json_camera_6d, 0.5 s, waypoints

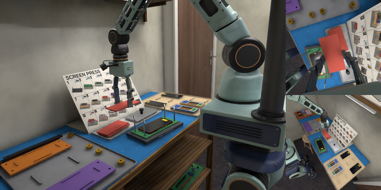R -88 27 943, 4 96 28, -76 -16 63, 69. Base. Camera 430, -5 -96 -28
{"arm": {"position": [-0.088, 0.027, 0.943], "rotation": [-0.647, 0.241, -0.723, -0.761, -0.156, 0.629], "gripper": 0.069}, "base": [0.000, 0.000, 0.000]}

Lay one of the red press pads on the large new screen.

{"arm": {"position": [0.027, 0.026, 0.928], "rotation": [-0.711, 0.230, -0.664, -0.701, -0.159, 0.695], "gripper": 0.059}, "base": [0.000, 0.000, 0.000]}
